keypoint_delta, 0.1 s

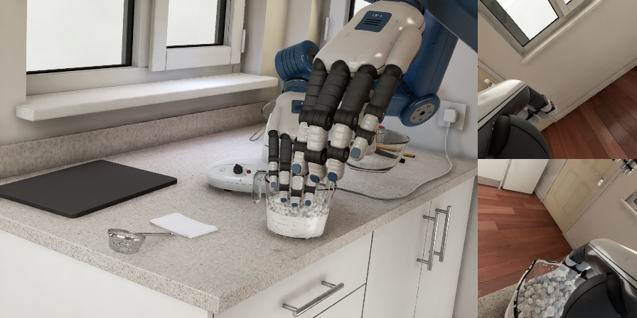R 166 431 1530, 0 100 0, -2 0 -100, 136, tips 21 -22 172, 30 155 173, 5 147 177, -18 140 172, -40 140 150. L 145 214 932, 0 100 0, 57 0 82, 136, tips 21 15 175, 30 -148 177, 6 -149 178, -18 -150 173, -40 -147 146. Camera 532, 2 24 97, 100 -8 0

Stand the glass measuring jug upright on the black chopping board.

R500501501500500495500499504t500537509i499480507m501493502r500504500l500503498 L500500500500500500500499500
